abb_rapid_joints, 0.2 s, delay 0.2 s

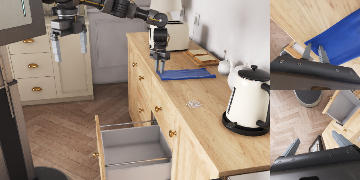R joints 135 -10 -131 103 -33 34 -157, 457 11 1163, 0 0 -100, 0 100 0, 110. L joints 51 64 -59 46 -75 -8 -30, 430 688 874, 0 0 -100, 99 -11 0, 26. Torso joints 847. Camera 1155 -629 1462, -51 75 -43, 83 56 0
T_ROB_R: MoveAbsJ [135.3,-9.5,-131.2,103.3,-33.0,33.8,-156.5], vmax, fine, tool0;
T_ROB_R: g_MoveTo 110.0;
T_ROB_L: MoveAbsJ [50.6,63.6,-58.8,45.7,-74.6,-8.2,-30.0], vmax, fine, tool0;
T_ROB_L: g_MoveTo 25.9;
Set_torso [847.0];

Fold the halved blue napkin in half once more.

T_ROB_R: MoveAbsJ [135.3,-9.6,-131.2,103.0,-33.0,33.9,-156.6], vmax, fine, tool0;
T_ROB_L: MoveAbsJ [51.0,63.2,-59.3,43.5,-74.3,-7.7,-31.6], vmax, fine, tool0;
T_ROB_L: g_MoveTo 17.9;
